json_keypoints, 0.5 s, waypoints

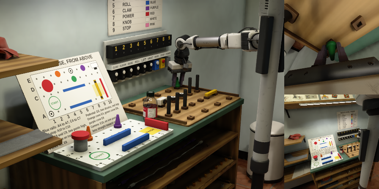R 944 -61 35, 24 -2 -97, 8 100 0, 29. Base. Camera -830 1109 568, 85 -46 -27, -48 -88 1
{"arm": {"points": [916.1, -58.6, 151.5, 942.4, -85.4, 35.0, 946.2, -37.0, 34.8]}, "base": [0.0, 0.0, 0.000]}

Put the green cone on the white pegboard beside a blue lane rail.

{"arm": {"points": [908.9, -51.0, 207.5, 936.9, -62.8, 90.9, 938.3, -42.2, 91.0]}}
